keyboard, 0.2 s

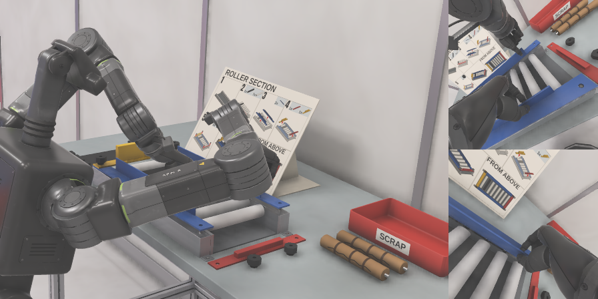R 121 683 1663, 2 100 -3, 79 0 61, 0, tips 16 40 123, 17 54 124, 7 45 63, -10 42 56, -22 41 51. L -71 687 1586, 2 100 -2, -80 0 -61, 0, tips 15 -39 124, 16 -53 126, 6 -45 62, -10 -43 56, -22 -42 51. Base. Camera 1598, 2 33 94, 100 -6 0

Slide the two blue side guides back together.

R> f8 s1 i1 j1 L> f7 s1 i1 j1
